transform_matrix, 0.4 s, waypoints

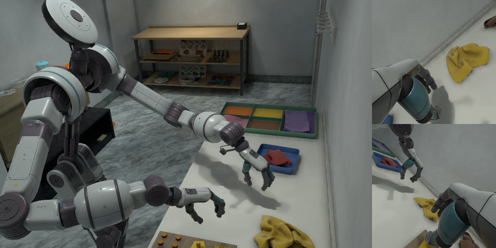R 667 -360 154, 30 13 -95, 87 38 33, 51, tips 21 22 153, 30 94 155, 6 94 155. L 839 -84 99, 4 -2 -100, -94 33 -4, 45, tips 21 -25 153, 30 -91 155, 6 -91 155. Base. Camera 842 -1306 1024, -21 87 -45, 98 20 -7
right matrix: -0.402 0.865 0.300 0.667 0.915 0.381 0.130 -0.360 -0.002 0.326 -0.945 0.154; gripper: 0.051; thumb: 0.021 0.022 0.153; index: 0.030 0.094 0.155; middle: 0.006 0.094 0.155
left matrix: -0.329 -0.944 0.038 0.839 -0.944 0.329 -0.015 -0.084 0.002 -0.041 -0.999 0.099; gripper: 0.045; thumb: 0.021 -0.025 0.153; index: 0.030 -0.091 0.155; middle: 0.006 -0.091 0.155
base: 0.000 0.000 0.000

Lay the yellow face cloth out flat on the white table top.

right matrix: -0.467 0.822 0.328 0.652 0.885 0.433 0.175 -0.376 0.002 0.371 -0.929 0.160; gripper: 0.050; thumb: 0.021 0.023 0.153; middle: 0.006 0.093 0.155
left matrix: -0.347 -0.938 -0.002 0.900 -0.938 0.347 0.000 -0.203 0.001 0.002 -1.000 0.055; gripper: 0.044; thumb: 0.021 -0.026 0.153
